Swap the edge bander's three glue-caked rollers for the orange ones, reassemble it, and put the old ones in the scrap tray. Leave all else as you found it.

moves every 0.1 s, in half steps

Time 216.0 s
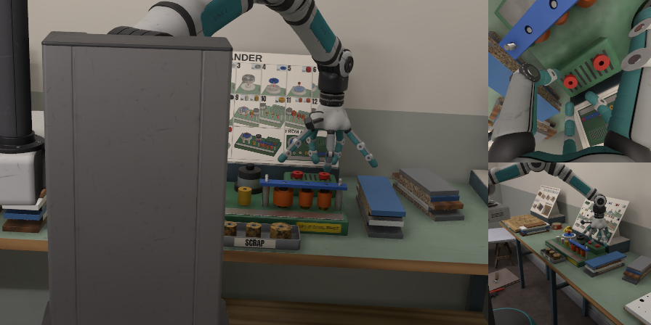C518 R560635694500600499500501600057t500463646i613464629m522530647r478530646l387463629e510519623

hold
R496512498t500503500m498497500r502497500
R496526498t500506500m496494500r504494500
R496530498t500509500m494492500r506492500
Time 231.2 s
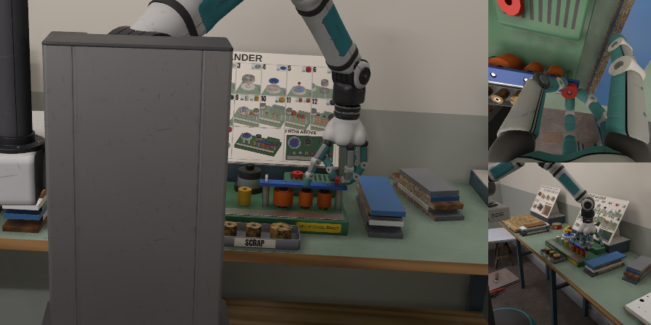C518 R567636668500600500573500431022t500481646i590471646m512515646r489516646l410471645e515506611

R498496497502604499500
R498496497500604500500
R498496497500604500500i501500499r505487493
R498496497500602500500
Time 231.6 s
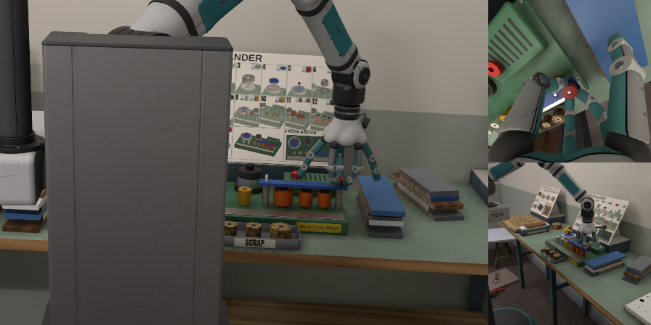C518 R567636668500600500491500400022t500481646i590471645m511515646r489516646l410471645e514506611

R498496497500602500500
R496496498500576500500i499500500
R497496499500534500500
hold
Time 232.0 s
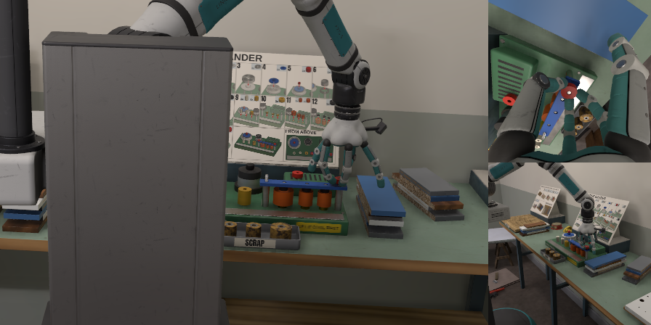C518 R567636668500600500449500414022t500481646i589471645m511515646r488515646l410471645e515506611

hold
Rt500509496m496494497r504493497
Rt500503499m499498499r501498499
R499496498500498500500t500499500m500501500r499500500
R499496498500490500500r499500500
R498498497500456500500t500499499m500500499r499500499
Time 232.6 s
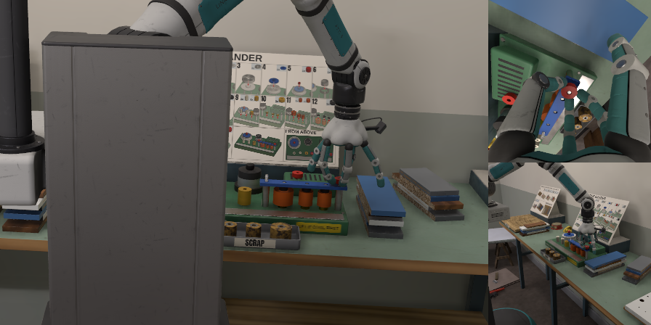C518 R567636668500600500452500412025t500479646i589471645m512517647r487517646l410471645e515506611

R498498497502418499500m501500499r499501499
R498496497502400499500t500497499m503502499r498503499
R499496498500396500500t500497500
R498498497500396500500i502500499r499502500l498500499
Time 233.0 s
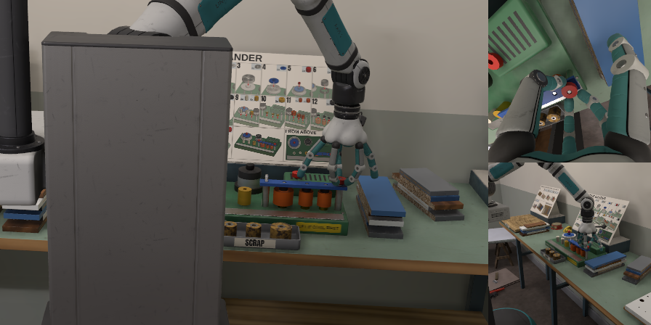C518 R567635668500600500511500401029t500478645i589471645m513517646r486518645l410471645e514506611

R498500497500396500500t500498501i512496494m502503501r500502501l488496493
R499498498500396500500i516495491r500502501l483494489
R499498498500398500500t500499501i515495490l482494488
R499496498500398500500i511496492l488496491
